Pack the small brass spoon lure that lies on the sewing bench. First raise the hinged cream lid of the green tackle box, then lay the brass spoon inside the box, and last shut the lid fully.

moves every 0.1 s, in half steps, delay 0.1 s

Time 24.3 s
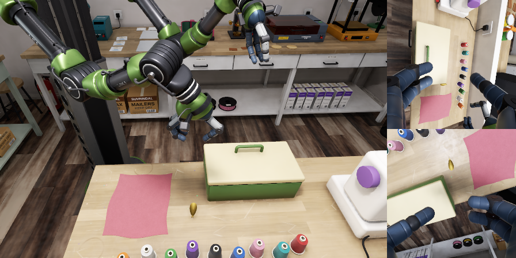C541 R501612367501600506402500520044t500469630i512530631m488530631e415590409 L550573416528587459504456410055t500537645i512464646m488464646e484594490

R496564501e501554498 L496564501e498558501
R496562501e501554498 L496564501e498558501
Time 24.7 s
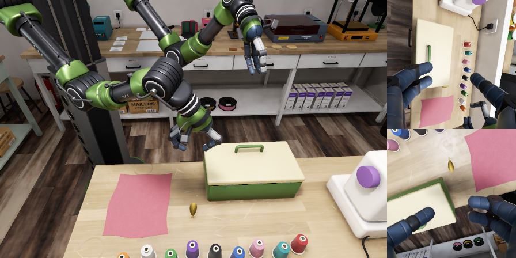C541 R501622367501600507402500520044t500469630i512530631m488530631e414599409 L550583415528587459504456410055t500537645i512464646m488464646e483603490

R498552501e503548497 L498550501e502550499
R498552501e503548497 L498550501e502550499
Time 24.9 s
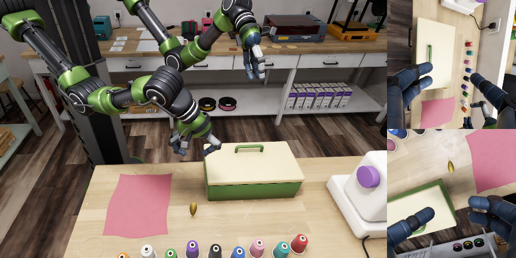C541 R500626367501600507402500520044t500469630i512530631m488530631e414604409 L550588415528587459504456410055t500537645i512464646m488464646e483608490

R498552501e503548497 L498550501e502550499
R498550501e503548497 L498550501e502550499
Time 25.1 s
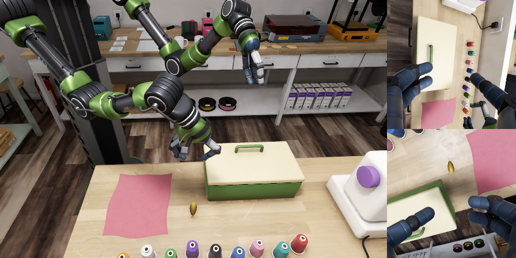C541 R501631367501600507402500520044t500469630i512530631m488530631e414608409 L550592415528587459504456410055t500537645i512464646m488464646e483612490

R496552501e503548497 L498552501e501552498
R496550501e503548497 L498550501e501550498
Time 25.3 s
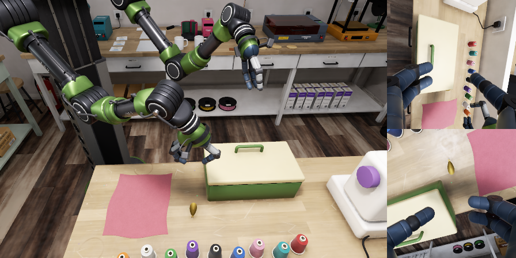C541 R501635367501600507402500520044t500469630i512530631m488530631e414612409 L550597415528587459504456410055t500537645i512464646m488464646e483616490

R496550501e503548497 L496550501e501550498
R498548499e503548497 L496548501e501550496
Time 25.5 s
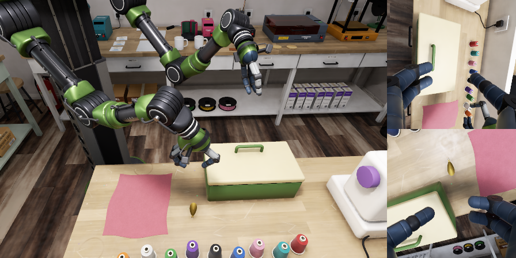C541 R500640367501600507402500520044t500469630i512530631m488530631e414617409 L550601415528587459504456410055t500537645i512464646m488464646e483621490

R498552499e503550497 L496552501e501552498
R498552501e503550497 L498552501e502552499
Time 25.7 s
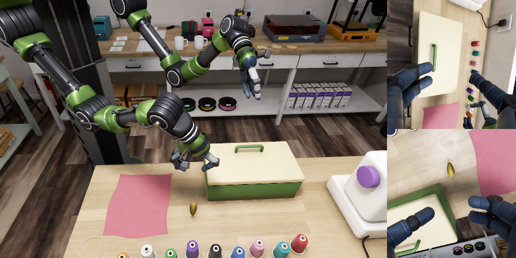C541 R500644367501600506402500520044t500469630i512530631m488530631e414621409 L550605415528587459504456410055t500537645i512464646m488464646e483625490

R498552501e503550497 L498550499e502550499
R498550501e503548497 L498548501e503550497
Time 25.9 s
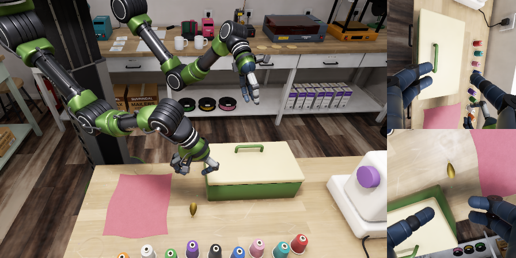C541 R500648366501600506402500520044t500469630i512530631m488530631e414626409 L550610415528587459504456410055t500537645i512464646m488464646e483629490

R498550501e503548497 L498550501e502550499
R498550501e503548497 L498550501e501550498
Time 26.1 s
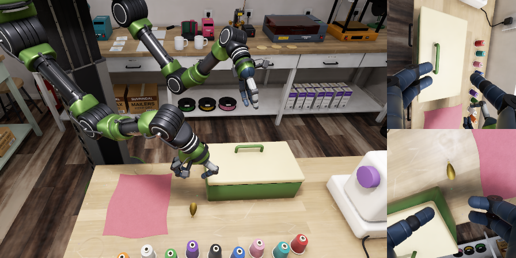C541 R501653366501600507402500520044t500469630i512530631m488530631e414630409 L550614415528587459504456410055t500537645i512464646m488464646e483634490

R498550501e503548497 L498552501e501550498
R498552501e502548499 L498552501e501552498
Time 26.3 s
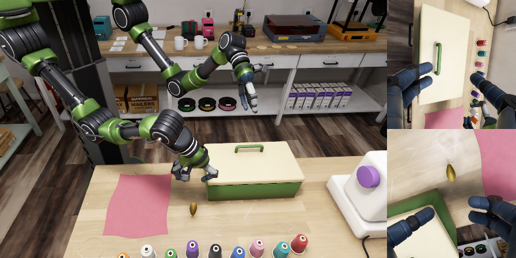C541 R501657367501600507402500520044t500469630i512530631m488530631e414634409 L550618415528587459504456410055t500537645i512464646m488464646e483638490

R498552501e503550497 L498552501e501552498
R498554501e503550497 L498552499e501552498
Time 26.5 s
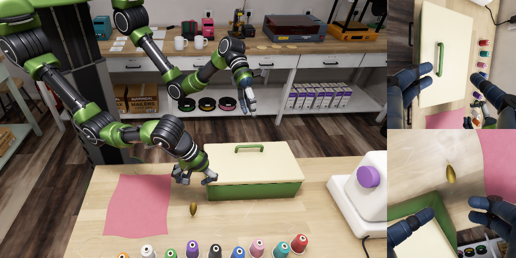C541 R501661367501600507402500520044t500469630i512530631m488530631e414639409 L550623416528587459504456410055t500537645i512464646m488464646e483642490

R498550501e503550497 L498550499e501552496
R498552499e503550497 L498552499e501552498
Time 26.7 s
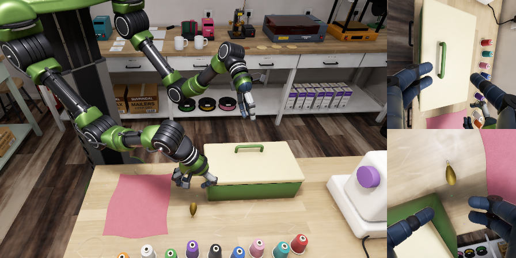C541 R501666367501600507402500520044t500469630i512530631m488530631e414643409 L550627416528587459504456410055t500537645i512464646m488464646e483647490

R498552499e503550497 L496552501e501552498
R496552499e503550497 L496552501e501552498
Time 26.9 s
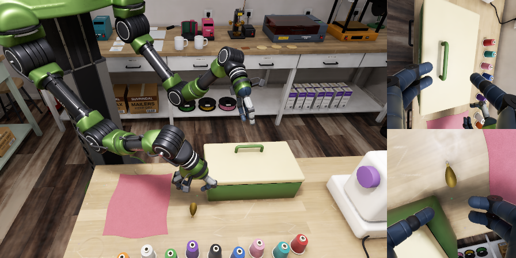C541 R501670367501600507402500520044t500469630i512530631m488530631e415647409 L550631415528587459504456410055t500537645i512464646m488464646e483651490

R496550501e503550497 L498550501e501552498
R498544501e503548497 L498544501e503548497
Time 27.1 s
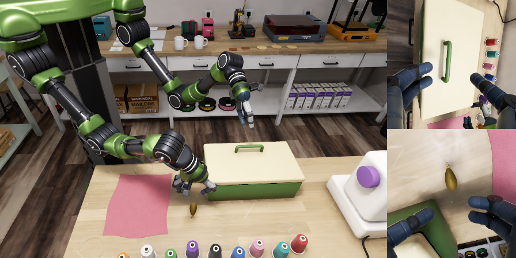C541 R501675366501600506402500520044t500469630i512530631m488530631e415652409 L550636415528587459504456410055t500537645i512464646m488464646e483656490

R498538501e505544495 L498536501e505544495
R498526501e505532495 L498526501e505532495
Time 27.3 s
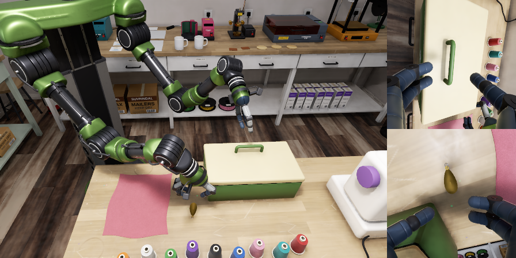C541 R500679366501600507402500520044t500469630i512530631m488530631e415656409 L550640415528587459504456410055t500537645i512464646m488464646e483660490

R498516501e505518497 L498516501e503520497
hold
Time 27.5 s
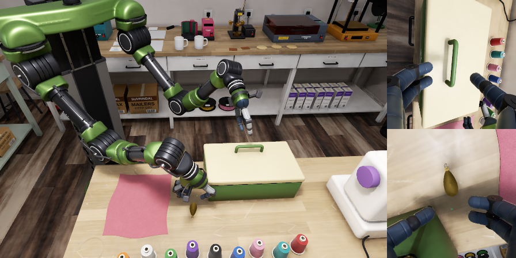C541 R500682367501600507402500520044t500469630i512530631m488530631e415660409 L550643415528587459504456410055t500537645i512464646m488464646e484663490

hold
hold
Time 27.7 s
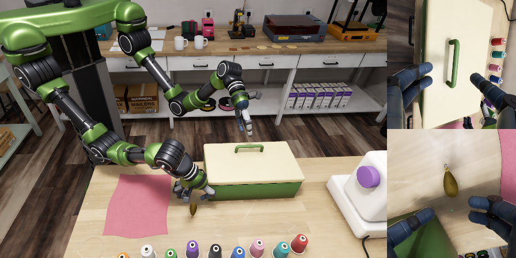C541 R500682366501600507402500520044t500469630i512530631m488530631e415661409 L550644415528587459504456410055t500537645i512464646m488464646e484664489

R497510497 L499508496
R497520495 L501516488t500496500i500503500m500503500
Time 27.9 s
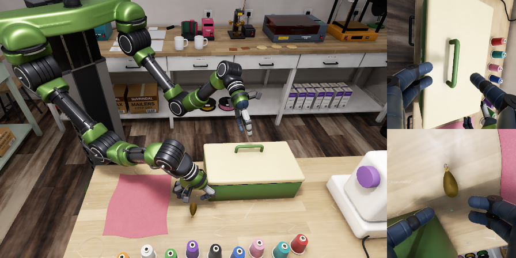C541 R500682367501600506402500520044t500469630i512530631m488530631e415661409 L550644416528587459504456410055t500537645i512464646m488464646e484664490

R495534488 L506528477t500497500
R493544486 L508538469500498500500i500502500m500502500
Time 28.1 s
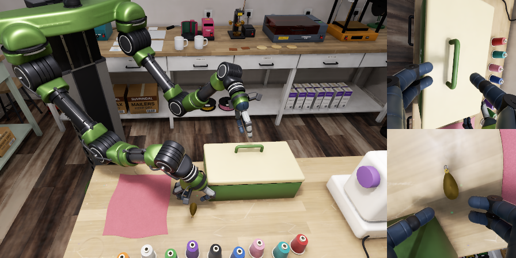C541 R500684366501600506402500520044t500469630i512530631m488530631e415661409 L550645414528587459504456410053t500535645i512465646m488465646e484665489

R493546486 L511542468t500494499i500505499m500505499
R494542490 L510542471t500495500i500505500m500505500
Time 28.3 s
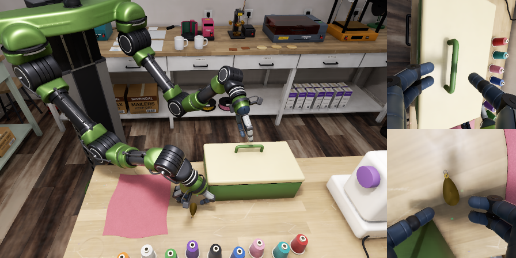C541 R500688365501600507402500520044t500469630i512530631m488530631e414662409 L551649412528587459505456410050t500534645i512466646m488466646e483665489

R495534495500498500500 L508536477
R496526499 L507530483t500496501i500504501m500504501
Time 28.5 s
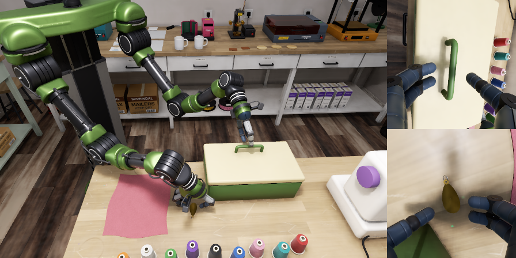C541 R500692364501600507402500520044t500469630i512530631m488530631e413663409 L552652409528587459505456410043t500530645i512470646m488470646e482665489

R498518501 L505522489t500496500i500504500m500504500
R498512501 L504516493t500495500i500505500m500505500
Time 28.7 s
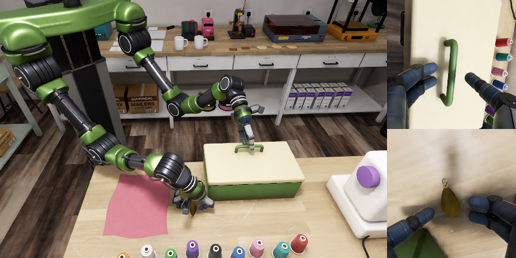C541 R500694364501600507402500519044t500469630i512530631m488530631e412663409 L553655408528587459505456410039t500528645i512472647m488472647e481666488

Lt500499500i500501500m500501500
Lt500495499i500504499m500504499
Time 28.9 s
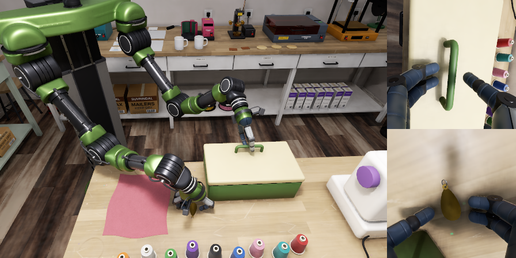C541 R500695364501600507402500519044t500469630i512530631m488530631e412664409 L554656407528587459505456410034t500525645i512474646m488474646e481666488

Lt500499500i500501500m500501500
L498500501t500495499i500504499m500504499
Lt500496501i500504501m500504501
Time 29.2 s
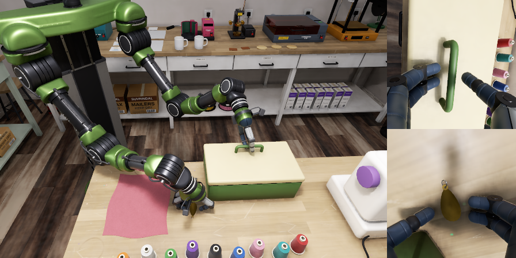C541 R500695364501600507402500519044t500469630i512530631m488530631e412664409 L554656407528587459505456410030t500523645i512476646m488476646e481666488

hold
Lt500496501i500504501m500504501
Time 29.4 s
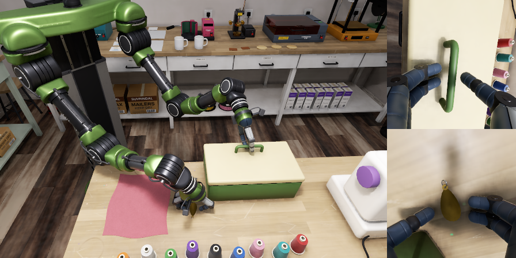C541 R500695364501600507402500519044t500469630i512530631m488530631e412664409 L554657407528587459505456410026t500521645i512478646m488478646e481666488

Lt500495500i500505500m500505500
Lt500494500i500506500m500506500
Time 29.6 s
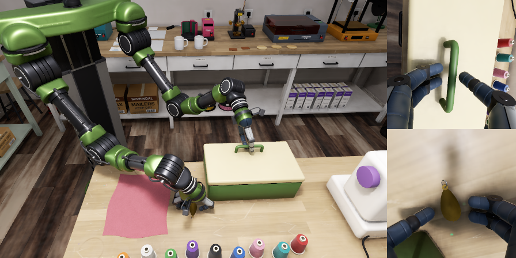C541 R500695364501600507402500519044t500469630i512530631m488530631e412664409 L554657407528587459505456410022t500519646i512480647m488480647e481666488

Lt500494500i500506500m500506500
Lt500494500i500506500m500506500
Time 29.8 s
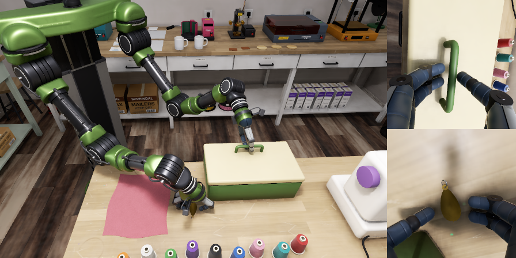C541 R500695364501600507402500519044t500469630i512530631m488530631e412664409 L554657407528587459505456410016t500516646i512483647m488483647e481666489

Lt500499500i500506500m500506500
Li500506499m500506499
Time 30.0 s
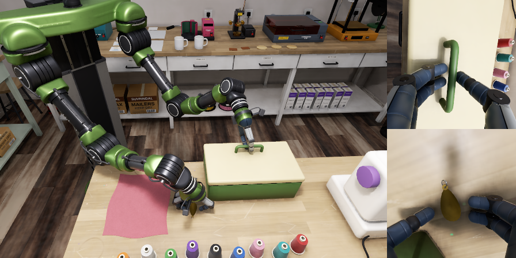C541 R500695364501600507402500519044t500469630i512530631m488530631e412664409 L554657407528587459505456410010t500513646i512486647m488486647e481666488

Li500501499m500506499
Lm500506499
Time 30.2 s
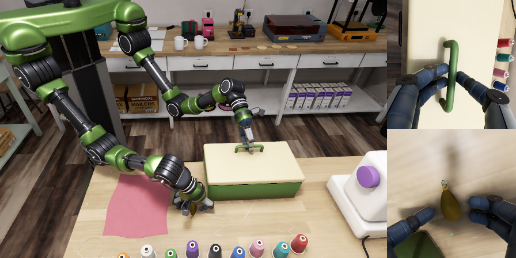C541 R500695364501600507402500519044t500469630i512530631m488530631e412664409 L554657407528587459505456410007t500513646i512489647m488490647e481666488

Lt500496499i500503499m500501500
Lt500492497i500506498m500502498
Lt500489495i500509497m500505497
Lt500488495i500510497m500507497
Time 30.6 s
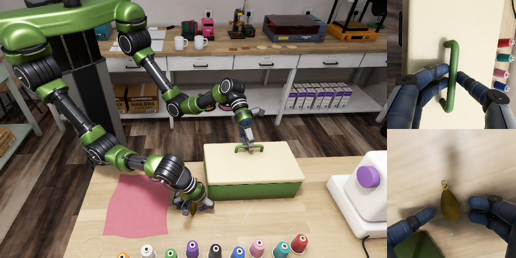C541 R500695364501600507402500519044t500469630i512530631m488530631e412664409 L554657407528587459505456410005t500513646i512489647m488492647e481666489

L498496501t500489495
hold
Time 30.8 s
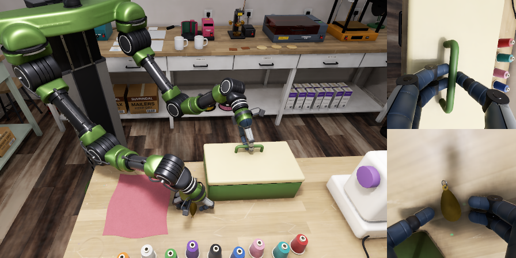C541 R500695363501600507402500519044t500469630i512530631m488530631e412664409 L554657407528587459505456410003t500511645i512490647m488493646e481666488

Li500509496
Lt500490496
hold
hold
hold
R499498502
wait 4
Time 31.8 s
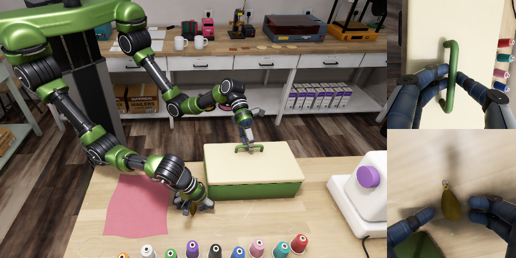C541 R500695364501600507402500519043t500469629i512530631m488530631e412664409 L554657407528587459505456410003t500511645i512490647m488493646e481666488

R498500501
hold
R498502501
Rt500504500i500496500m500496500
R498504501t500505500i500495500m500495500
Ri500495500m500495500
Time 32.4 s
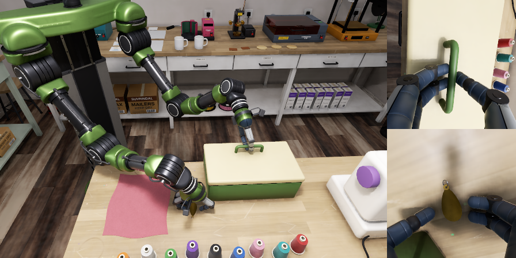C541 R500695364501600507402500519041t500470629i512528631m488528631e412664409 L554657407528587459505456410003t500511645i512490647m488493646e481666488

R497502503t500505500i500495500m500495500
Rt500505500i500495500m500495500
